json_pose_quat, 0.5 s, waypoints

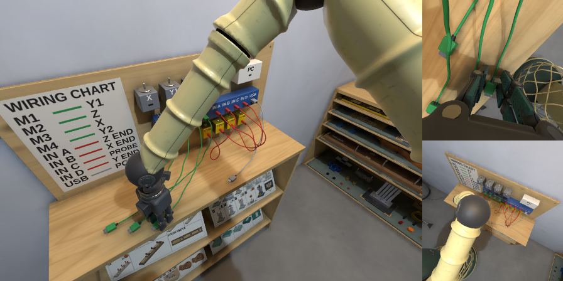R 612 59 818, 0 0 -100, -93 -38 0, 28. Camera 278 96 1387, 64 -42 -64, -55 -84 1
{"arm": {"position": [0.612, 0.059, 0.818], "rotation": [0.001, 0.830, -0.557, -0.001], "gripper": 0.028}}

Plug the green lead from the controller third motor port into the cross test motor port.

{"arm": {"position": [0.613, 0.058, 0.818], "rotation": [-0.001, 0.831, -0.557, 0.002], "gripper": 0.000}}
